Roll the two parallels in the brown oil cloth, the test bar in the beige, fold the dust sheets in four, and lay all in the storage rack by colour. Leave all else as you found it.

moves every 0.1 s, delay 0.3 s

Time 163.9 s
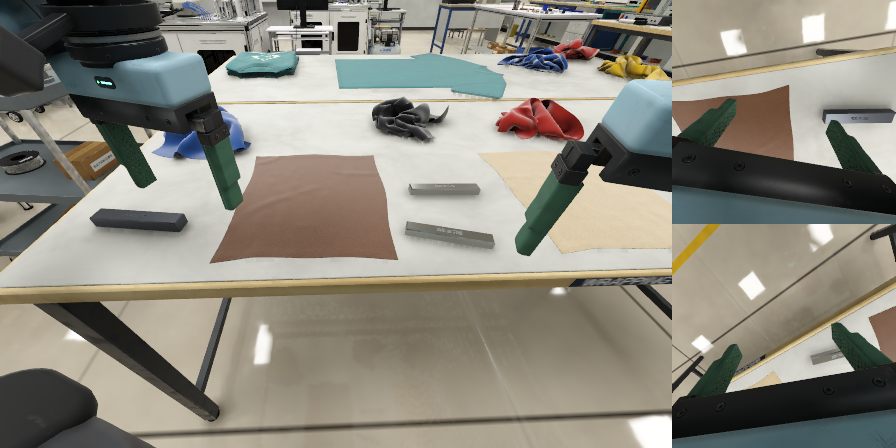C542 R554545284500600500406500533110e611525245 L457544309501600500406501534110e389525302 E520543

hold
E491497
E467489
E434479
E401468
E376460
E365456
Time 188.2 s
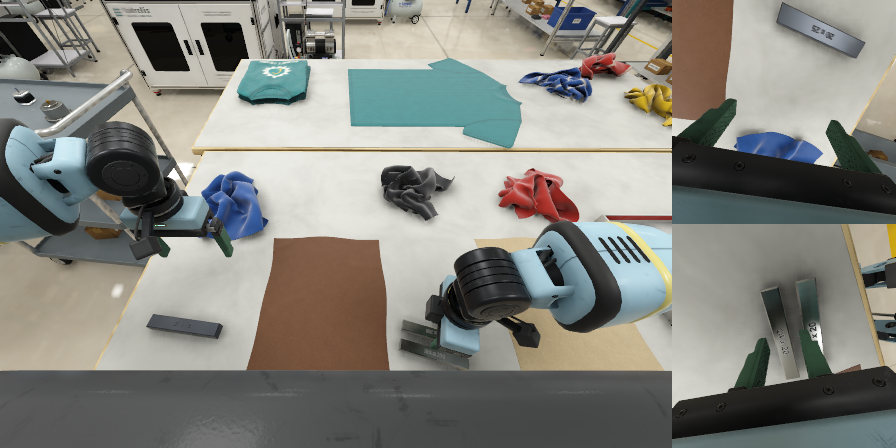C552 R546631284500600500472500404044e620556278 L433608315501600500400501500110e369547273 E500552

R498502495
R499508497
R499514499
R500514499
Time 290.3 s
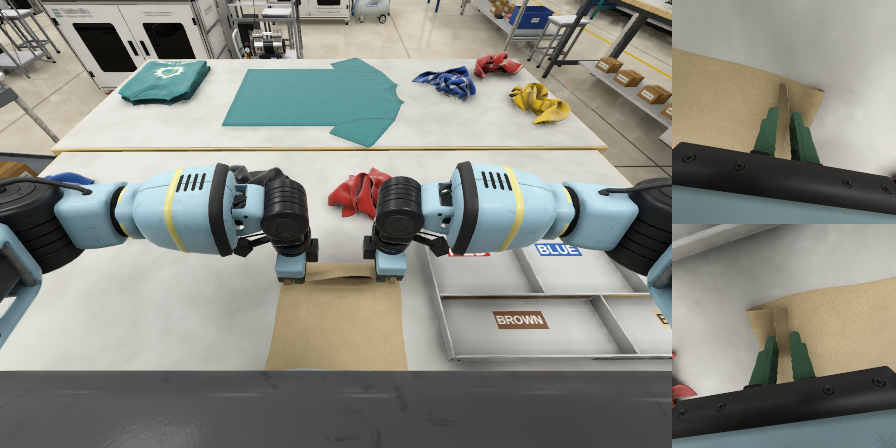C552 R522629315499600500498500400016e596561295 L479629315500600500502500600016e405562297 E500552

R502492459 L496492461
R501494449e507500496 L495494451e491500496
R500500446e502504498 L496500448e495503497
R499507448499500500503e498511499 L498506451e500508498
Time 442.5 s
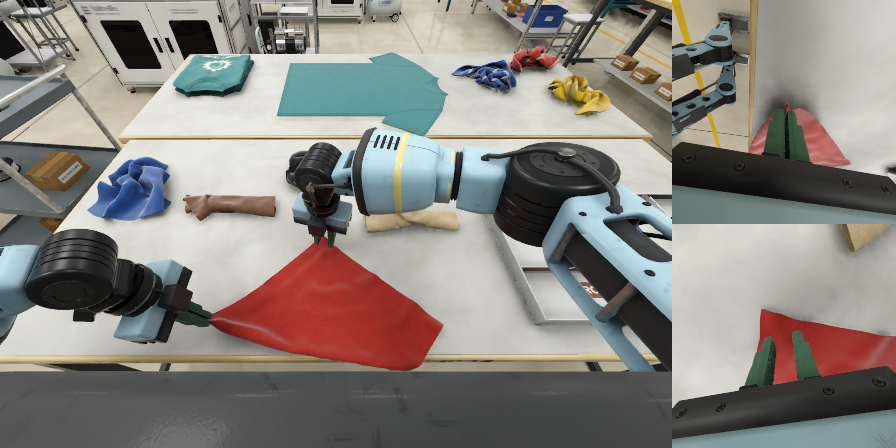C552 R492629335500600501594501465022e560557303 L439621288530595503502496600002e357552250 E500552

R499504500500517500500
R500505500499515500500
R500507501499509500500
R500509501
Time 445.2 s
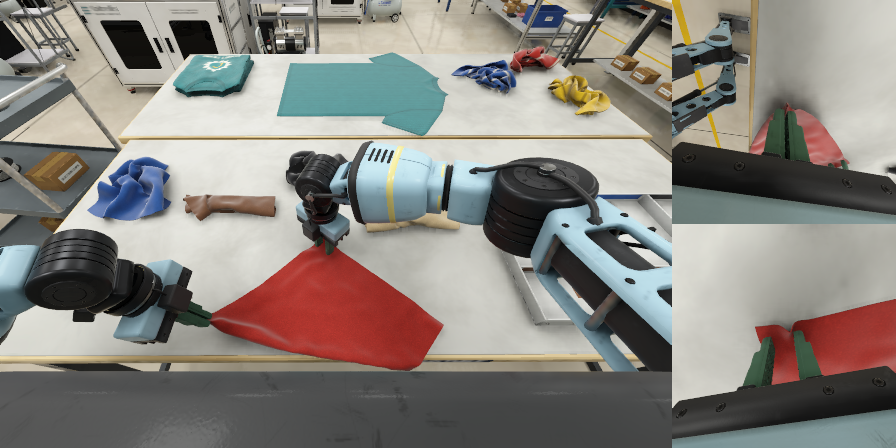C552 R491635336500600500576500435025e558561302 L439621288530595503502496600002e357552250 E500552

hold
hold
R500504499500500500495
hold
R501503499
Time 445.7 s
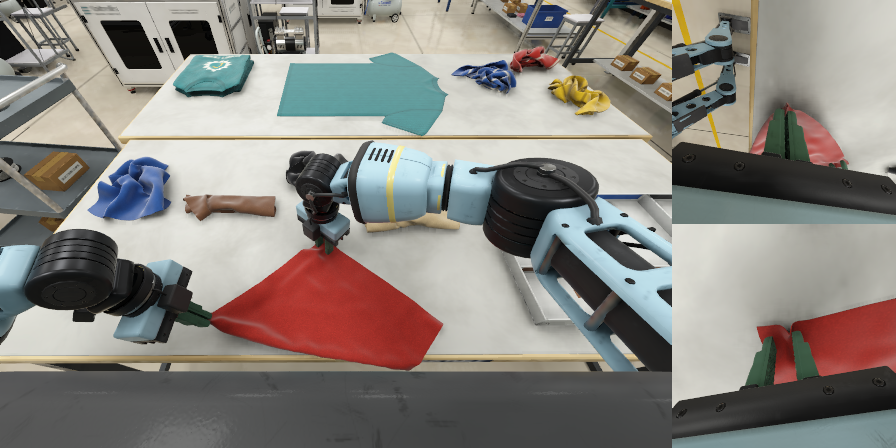C552 R492635336500600500576500435021e558561302 L440621288530595503502496600002e357552250 E500552

hold
R500503500499500500495
hold
hold
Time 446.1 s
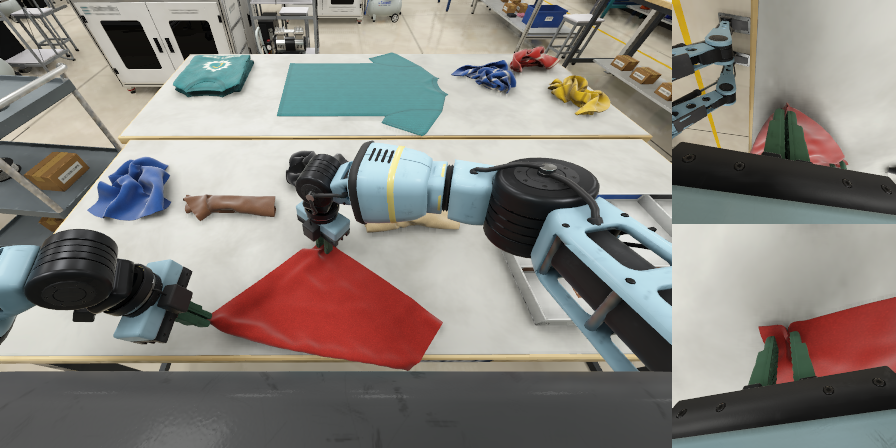C552 R492635336500600500576500435017e558561302 L440621288530595503502496600002e357552250 E500552

R501504499
R501504499500500500497
R501503499500500500505
hold
R500504500500500500509
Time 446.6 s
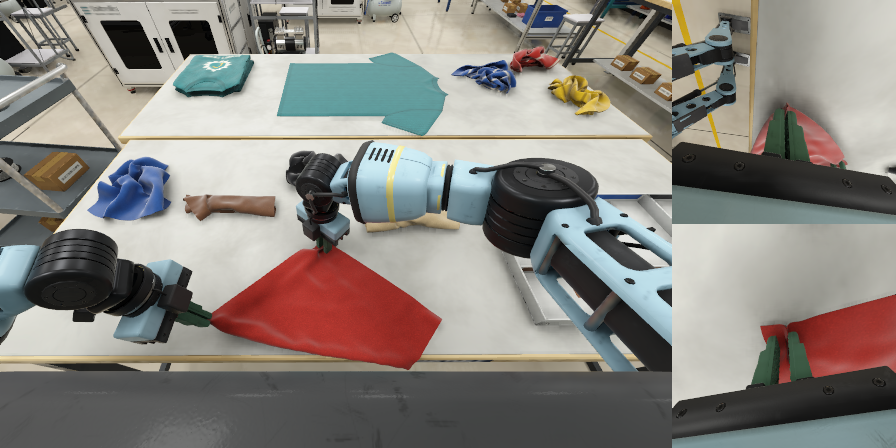C552 R491635336499600500576500435011e558561302 L440621288530595503502496600002e357552250 E500552

R500503500500500500504
hold
hold
hold
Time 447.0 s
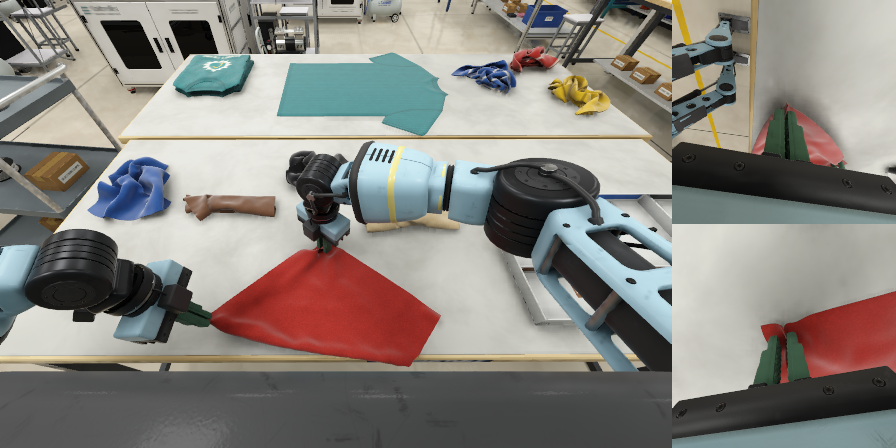C552 R491635336499600500576501435007e559561302 L439621288530595503502496600002e357552251 E500552

R500504500499500499490
hold
R500503499500500500500
hold
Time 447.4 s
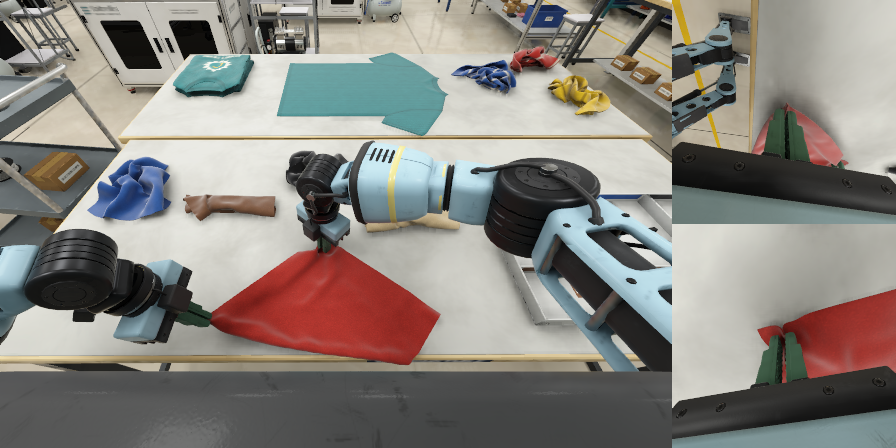C552 R491635336500600500576500435002e558561302 L439621288530595503502496600002e357552251 E500552

hold
hold
hold
R500504499
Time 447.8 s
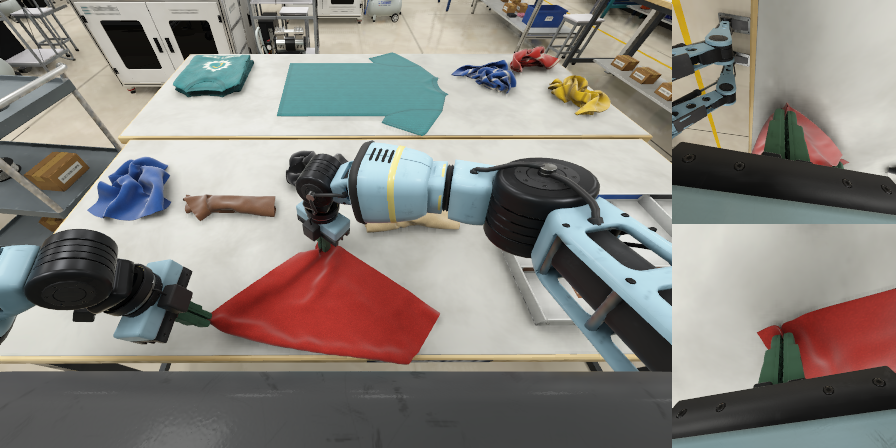C552 R492635336500600500576501435002e558561302 L439621288530595503502496600002e357552251 E500552

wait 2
R501498499500501500500 L500499501
R501490499500502500500 L499496502501501500500
R503478500501503500500 L500491503502502501500
R506469500502503501500 L501488503503502501500
R508467500503503501500 L502486505504502501500
R508468500503504501500 L502484507504502501500
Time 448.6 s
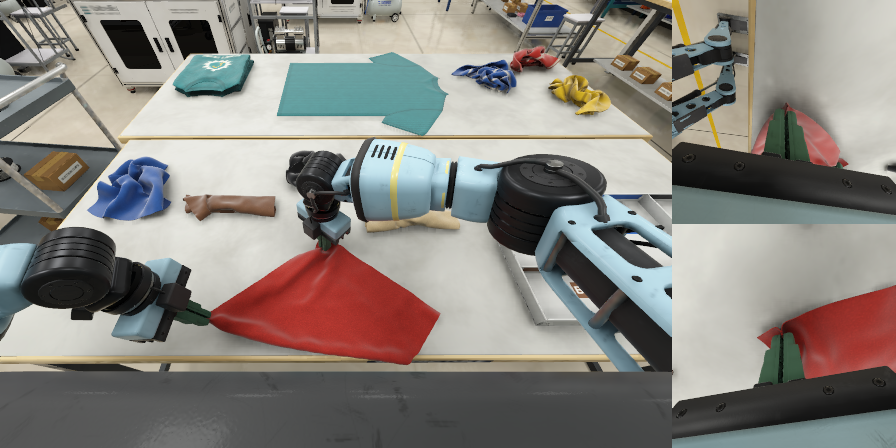C552 R492631336499600501574501433002e560558303 L439619289530595504503495600002e357551250 E500552

R508468501502504500500 L502482508503502501500
R510468501502504500500 L503481509503502501500
R511469501502505501500 L503480510504503502500
R513470501502507502500 L503478511504504502500
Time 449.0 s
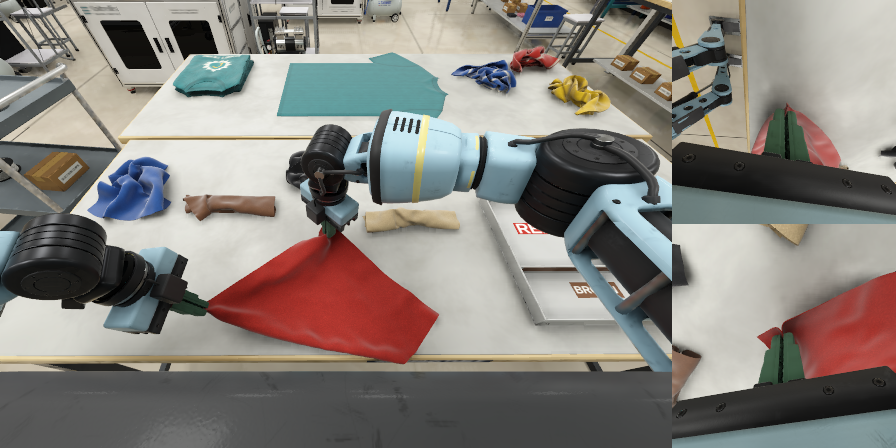C552 R496616336498600506570505429002e567550304 L440612292529595508506489599002e357549251 E500552

R514471501503508502500 L504475514504505503500
R516472501503509502500 L505474516504505503500e506488515
R518472502503509503500 L507472519504505503500
R519472502502509503500 L509470521504506503500
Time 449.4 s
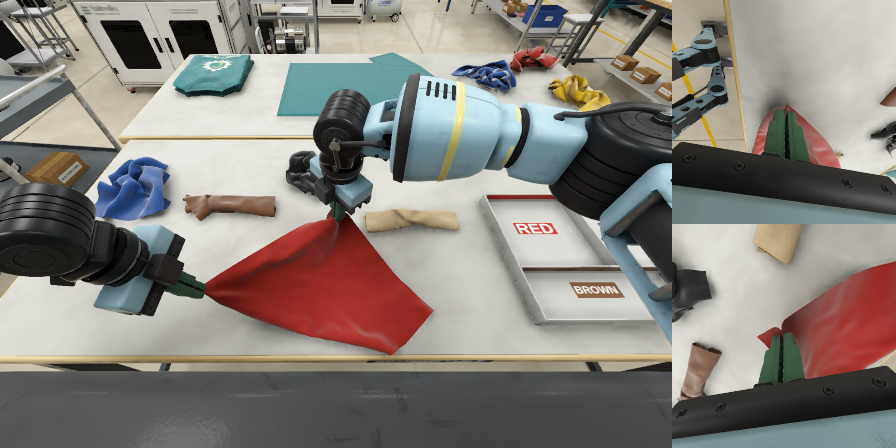C552 R501603336497599510563510423002e575543303 L442602297526596513513484598002e358547255 E500552

R518474502502509502500 L509470521504506503500
R516475502503509502500 L508471521504506502500
R515474501503509503500 L508472519505505503500
R514473500502509504500e516485493 L508473518504505503500
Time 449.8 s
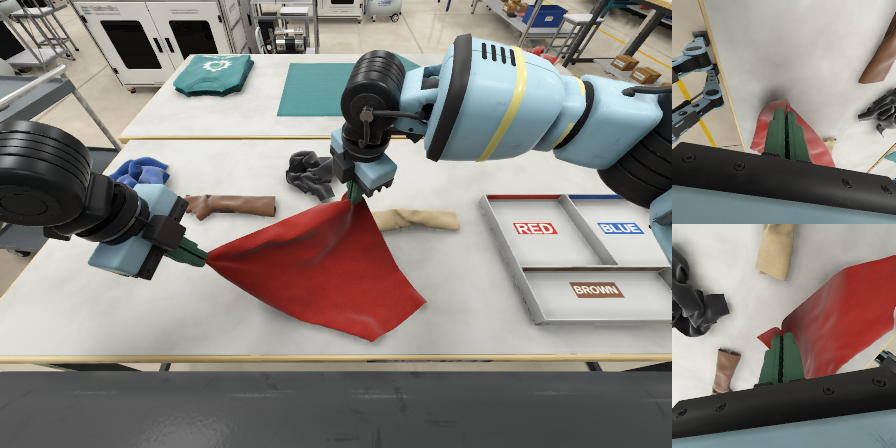C552 R509591337494599515551515416002e584538301 L445590305523596516522479595002e363541263 E500552

R515473500502509504500 L509473518504506503500
R515474500502509503500 L509474519504506503500
R515473499502508503500 L510475520504506504500e514484516
R514473499502508503500 L510475521504506504500
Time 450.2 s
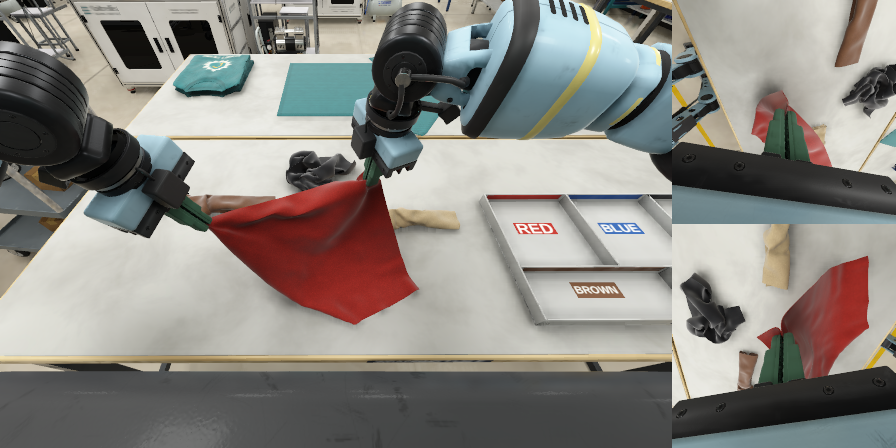C552 R515579337492598520538521410002e591532298 L449577313521596520530474592002e368536271 E500552

R515474500502509503500 L510474521504505503500
R515474500502509504500 L510474520504505503500
R513474500502509504500 L510474520504506503500
R513475501502509504500 L510474521504506504500
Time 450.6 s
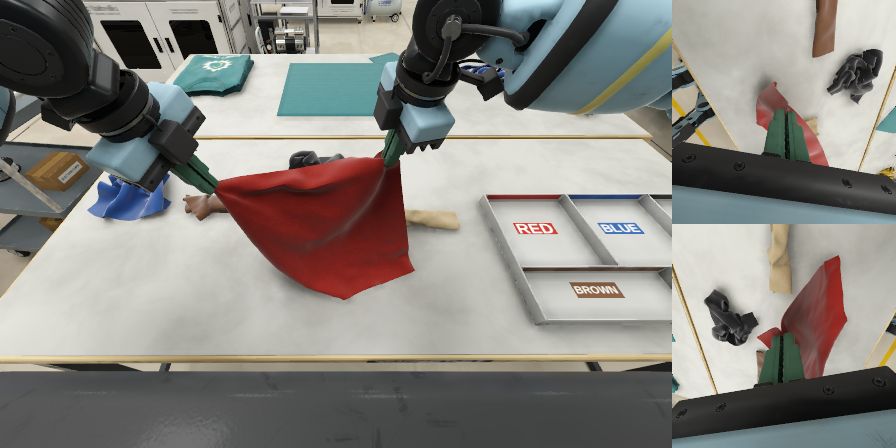C552 R521569337490597524527525407002e596528295 L453568321518596524539471587002e373531276 E500552

R513476501502509504500 L511475521504506504500
R513477500501509504500 L510477520504506504500
R509482499501507503500 L508482516503505503500
R506488499501505502500 L504488511e509491504
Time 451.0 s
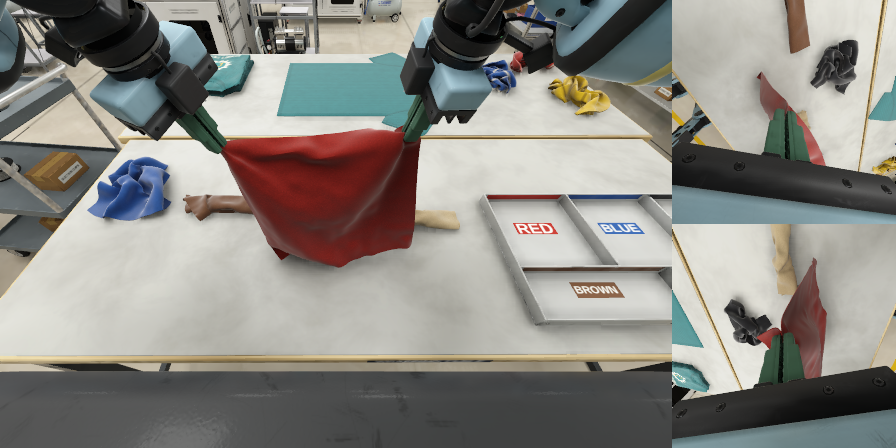C552 R528556337488595529511530405002e602523290 L458555331515595528549469581002e383524284 E500552

R503494499 L502494506501501501500
hold
hold
hold
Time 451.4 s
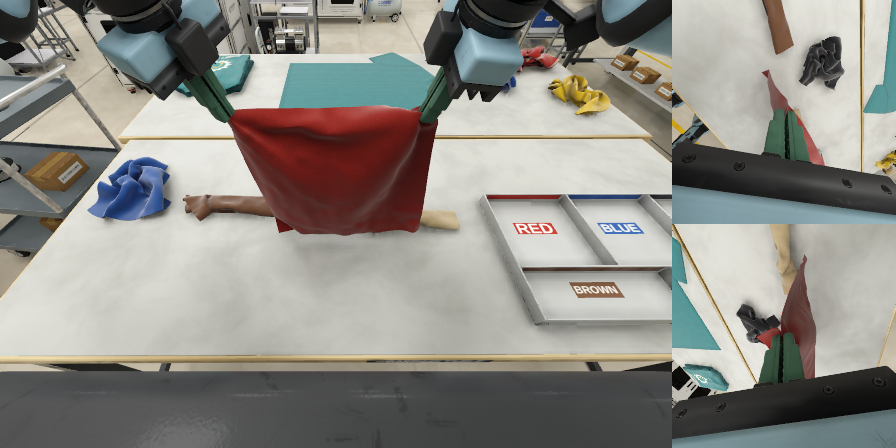C552 R531551337487594531502531405002e605521288 L460549336513595530554468578002e387521286 E500552

hold
hold
hold
hold
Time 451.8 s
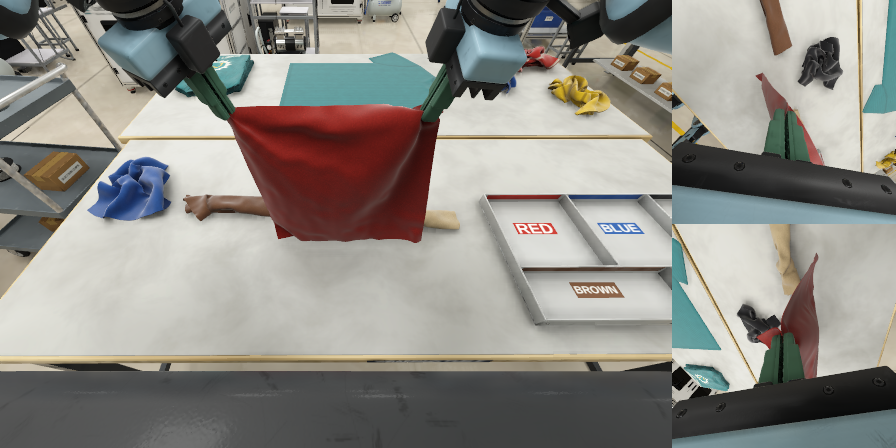C552 R531551337487594531503531405002e605521288 L460549336513595530554468578002e387521286 E500552

hold
hold
hold
hold
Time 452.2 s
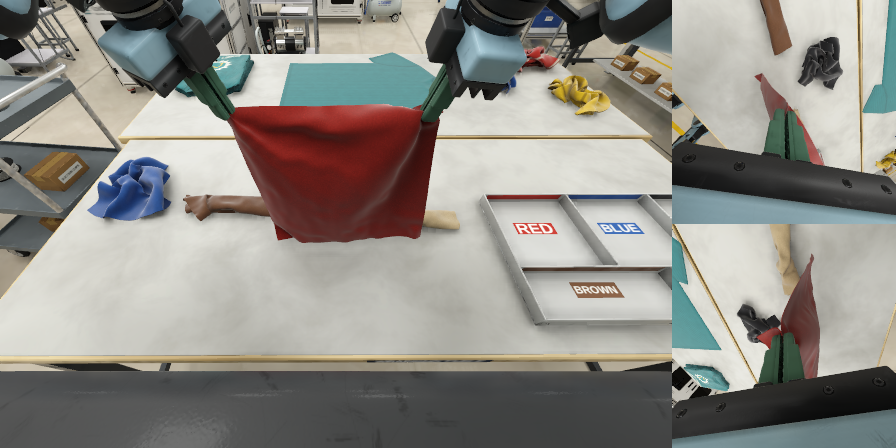C552 R531551337487594531503531405002e605521288 L460549336513595530554468578002e387521286 E500552

hold
hold
hold
hold
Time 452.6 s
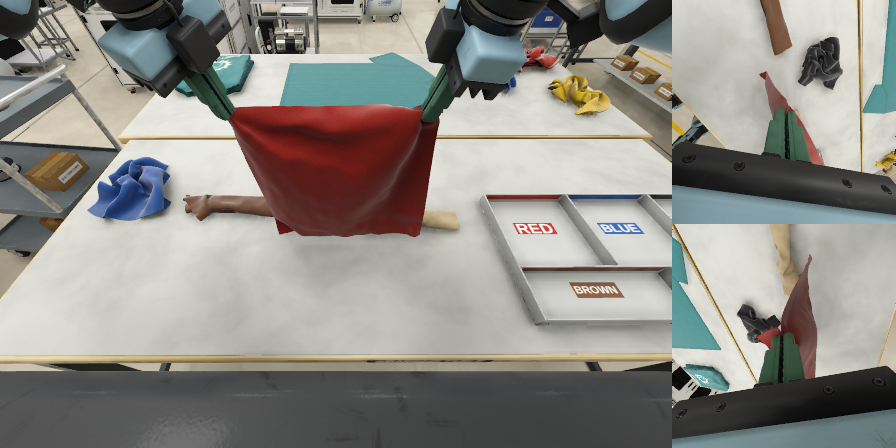C552 R531551337487594531503531405002e605521288 L460549336513595530554468578002e387521286 E500552

hold
hold
hold
hold
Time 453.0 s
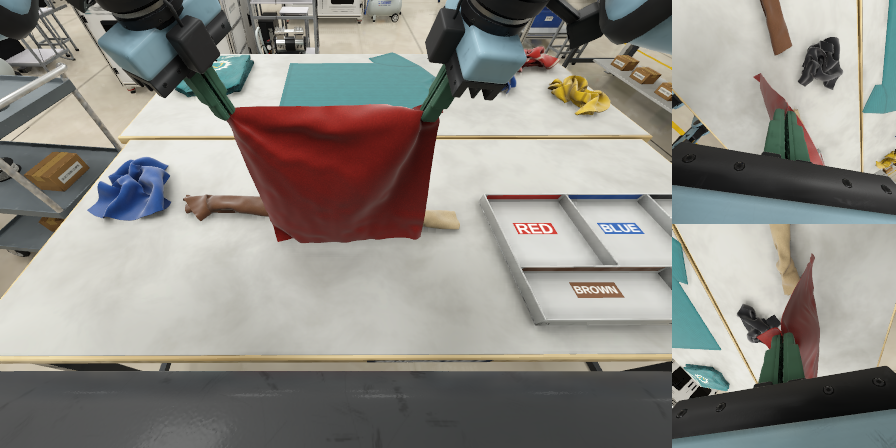C552 R531551337487594531503531405002e605521288 L460549336513595530554468578002e387521286 E500552

hold
hold
hold
hold
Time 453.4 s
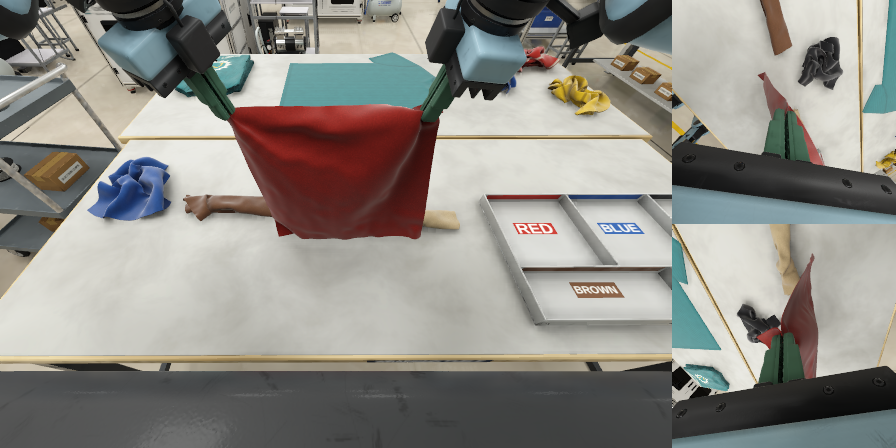C552 R531551337487594531503531405002e605521288 L460549336513595530554468578002e387521286 E500552

hold
hold
hold
hold
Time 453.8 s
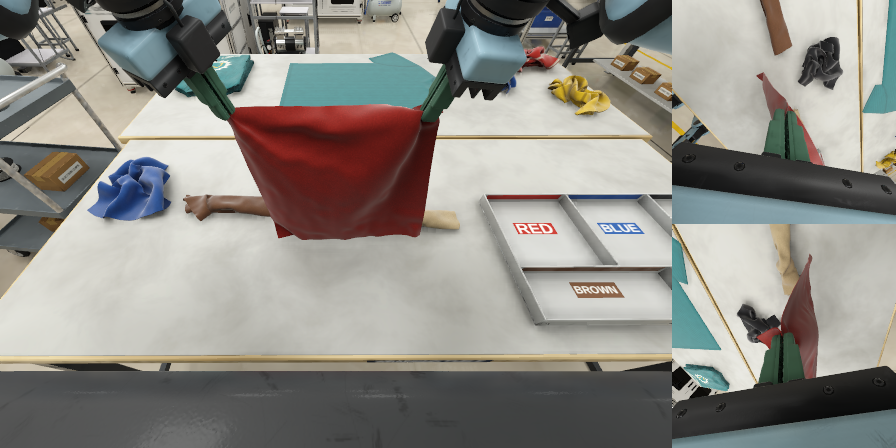C552 R531551337487594531503531405002e605521288 L460549336513595530554468578002e387521286 E500552

hold
hold
hold
hold
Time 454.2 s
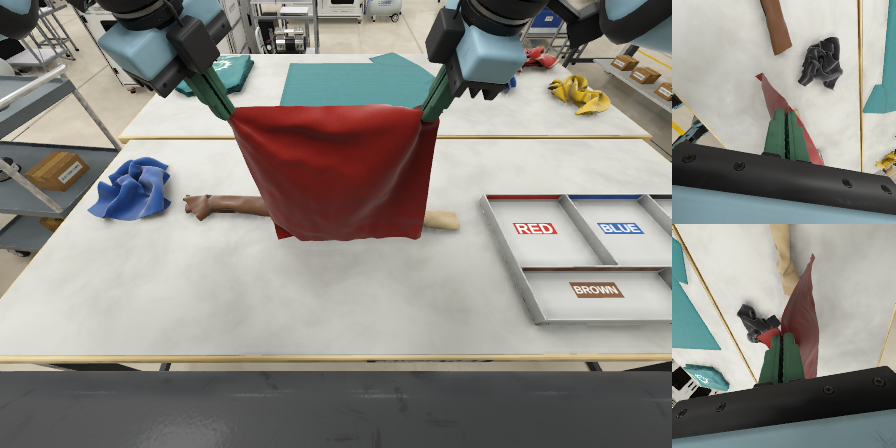C552 R531551337487594531503531405002e605521288 L460549336513595530554468578002e387521286 E500552

hold
hold
hold
hold
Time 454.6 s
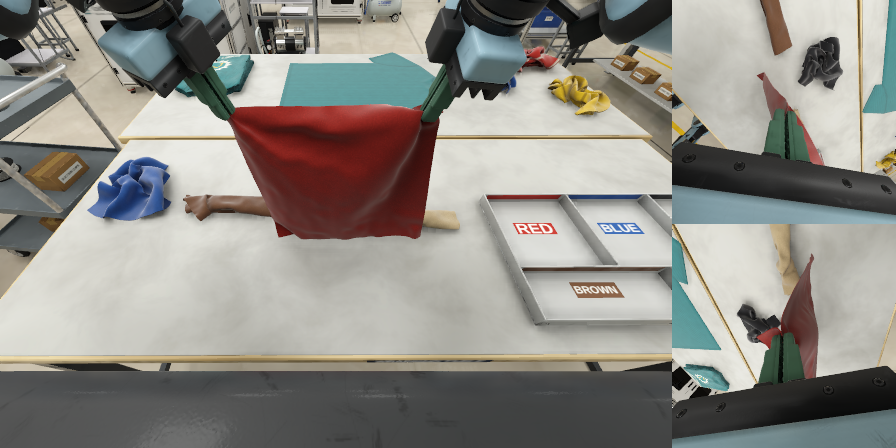C552 R531551337487594531503531405002e605521288 L460549336513595530554468578002e387521286 E500552

hold
hold
hold
hold
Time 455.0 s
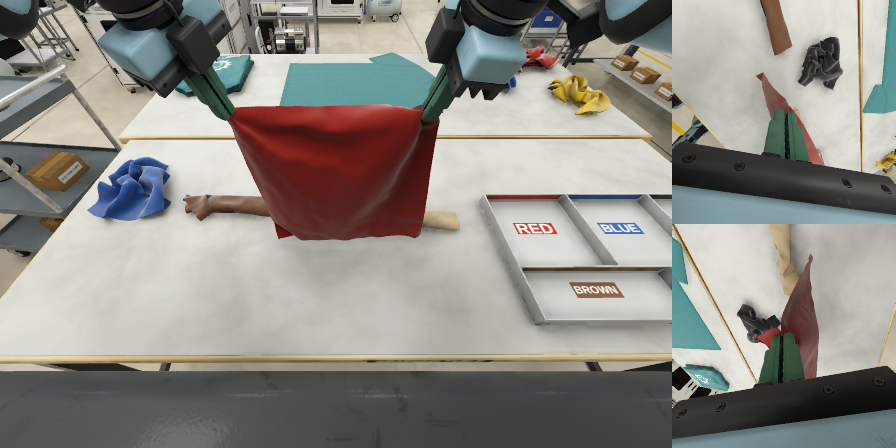C552 R531551337487594531503531405002e605521288 L460549336513595530554468578002e387521286 E500552

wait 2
R500506504 L500502503
R500512507499500500500 L500505507499501499500
R500520509498500500500 L500509509498501499500
R500526509498500500500 L499511508498500500500
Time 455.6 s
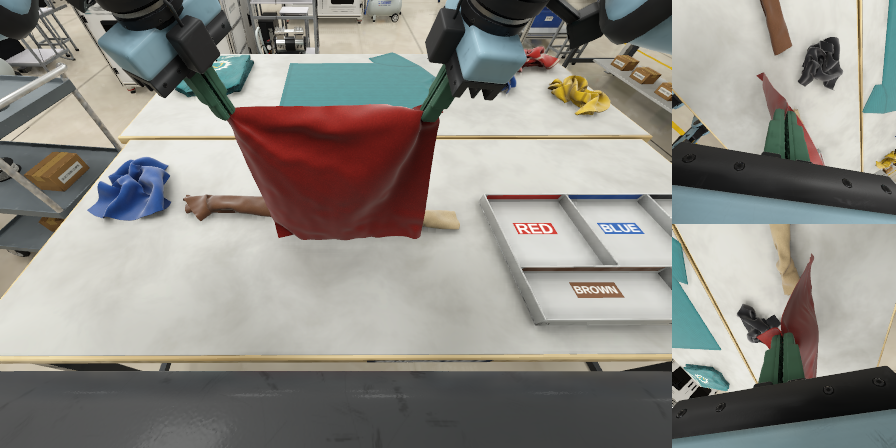C552 R531551337487594531503531405002e605522288 L460550337513595530554468578002e387521286 E500552

R501528504498500500500 L499514503497500500500
R501526497497499500500e504510500 L499515498497500499500
R500524488496499500500e506508498 L499517490497499499500
R499523482496499500500 L499520484496499500500
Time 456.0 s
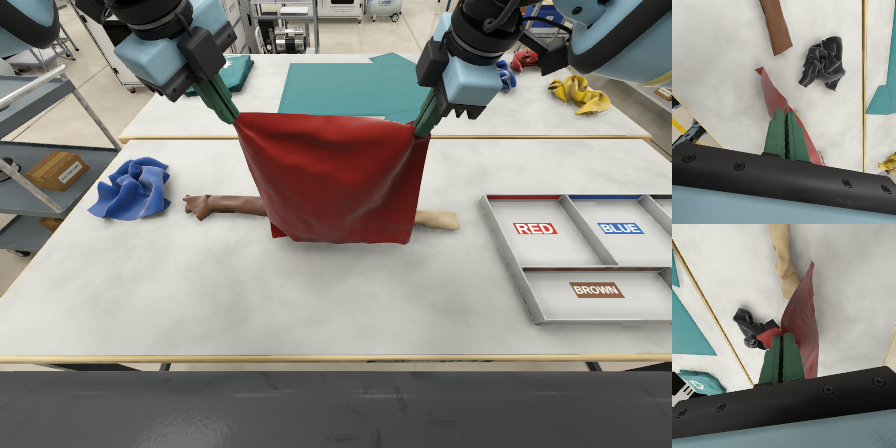C552 R531562340487595528503528404002e605527290 L460554340514596526554471579002e388524288 E500552

R499521478496499500500 L499522479495499500500
R500521475496498500500 L499523476495499500500
R500520473496498500500 L500523473496500500500
R500520471496499500500 L500524471496500500500e489508493
